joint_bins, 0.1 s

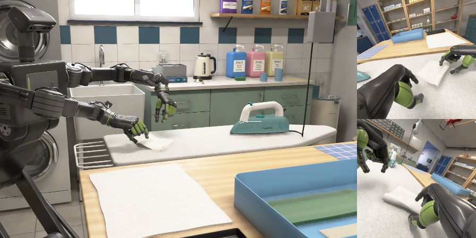R joints 86 4 -108 106 12 -76 117, 469 156 28, 39 34 -86, 88 15 46, 25, tips 15 19 125, 15 75 126, 6 43 74, -10 40 66, -21 39 59. L joints 67 82 -70 100 121 -46 -13, 468 323 69, -5 -46 -89, -91 38 -14, 17, tips 15 -24 124, 15 -69 125, 6 -43 74, -10 -40 66, -21 -39 60. Torso joints 378. Camera 1248 -1046 462, -44 87 -24, 89 45 1

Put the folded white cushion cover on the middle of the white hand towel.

127 128 128 127 127 128 128 67 128 128 128 128 128 128 128 128 128 128 128 128 128 128 128 128 128 128 128 128 128 128 46 128 128 128 128 128 128 128 128 128 128 128 128 128 128 128 128
